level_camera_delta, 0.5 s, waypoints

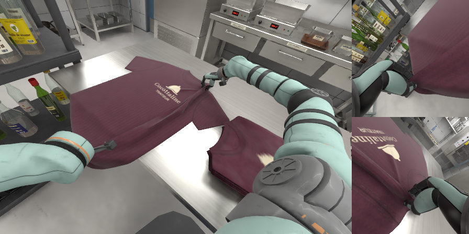R 214 461 601, 0 100 1, -69 -1 72, 0, tips 13 37 102, 18 48 104, 4 48 104. L -228 433 181, 0 100 0, 74 0 -68, 0, tips 14 -39 102, 18 -49 105, 5 -44 103. Base. Head -35 40. Camera 473, 9 76 64, 99 -12 0

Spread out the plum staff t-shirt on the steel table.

R498496501500500501500t504525486i498480490m500490495 L498495502500501501500t503474484i497522489m500507496 B500500500 E500500
